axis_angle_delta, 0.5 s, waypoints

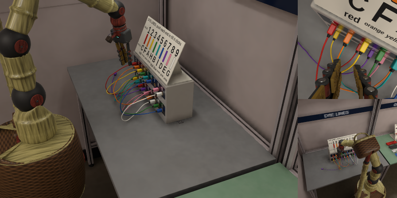R 520 241 1057, 15 9 -98, 51 -86 0, 24. Base. Camera 83 -1185 1737, 31 80 -52, 93 -38 -3

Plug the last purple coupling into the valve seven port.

position: -0.4 16.4 -3.5; rotation: 0.01 0.03 1.00 19.1
base: 0.0 0.0 0.0
